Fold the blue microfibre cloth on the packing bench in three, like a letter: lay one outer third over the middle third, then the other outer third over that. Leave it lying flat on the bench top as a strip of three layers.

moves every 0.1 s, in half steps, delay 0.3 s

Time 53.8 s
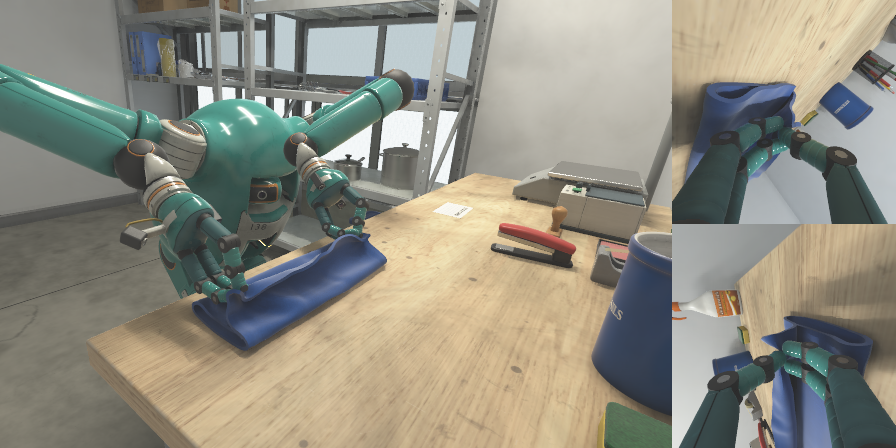C520 R474561354569551448460586530000t500494643i512506644m488507645e364507398 L514560405550548428573431504000t500502641i512492646m488500643e538498489

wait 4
R495502503 L498500501
R490502505 L494502505
R489504507501500502500 L492504506502500501500
R491504508503500505500 L493504504503500503500
hold
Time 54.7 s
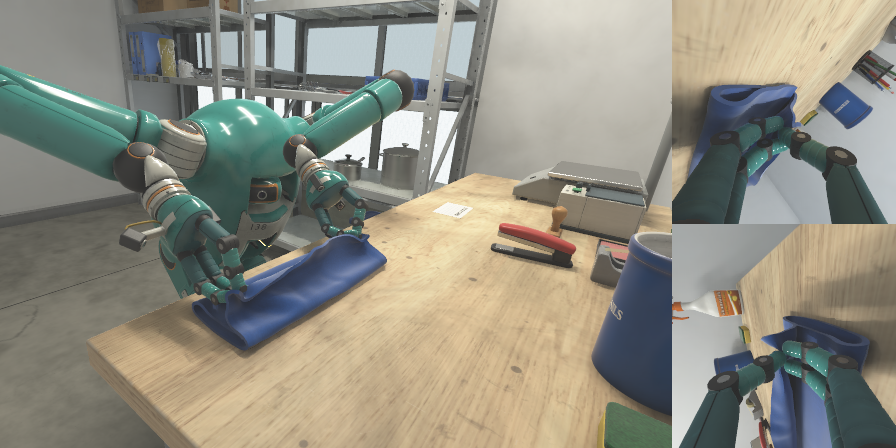C520 R473561354569550448460587530000t500494643i512506644m488507645e363507398 L514560406550548428573431505000t500502641i512492646m488500643e537498488

L499500502
hold
L500500500
hold
R499500502t500520489i500485493m500483492 L500502500t500483490i500519491m500511494
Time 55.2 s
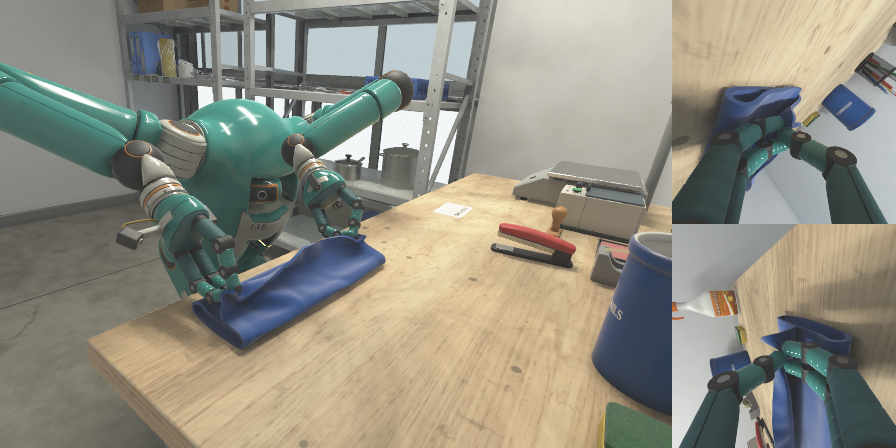C520 R472562356568552449458585531000t500494643i512506644m488507645e363506399 L513561407549550429574432504000t500502641i512492646m488500643e537499488

R499502504t500510495i500493497m500491496 L502504501499502502500t500493496i500511495m500502498
R501502504t500495501i500505501m500504500 L502504501501502502500t500508503i500498500m500489503
R501500502t500490502i500509502m500509501 Lt500514504i500493501m500485504
R497496503502500501500t500486503i500513503m500512502 L498496501501500502500t500517504i500491501m500486503
R492492506503500503500t500488503i500510502 L493492504503500505500t500514503i500490501m500489502
R489488509505500506500t500492501i500508501m500508501 L487488509505500506500t500507500i500494500m500493500
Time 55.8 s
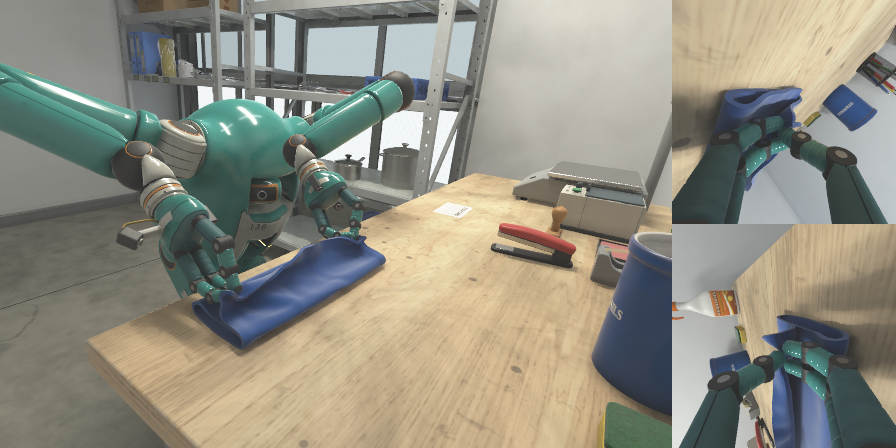C520 R472562356568552449458585531000t500493643i512507645m488508645e362506399 L513562407548551429574433503000t500503642i512491646m488497644e538499489

R486486511506500508500t500495500i500505500m500505500 L485486510506500508500t500506500i500494500m500493500
R482484511507500511500t500495500i500505500m500506500 L484484512507500511500t500505500i500494500m500493500
R481484513511500514500t500496500 L481484513509500513500t500505500
R479484515512500516500t500495500i500505500m500505500 L481484515511500514500t500505500i500494500m500494500
R479484515512500516500 L481484515512500516500t500504500
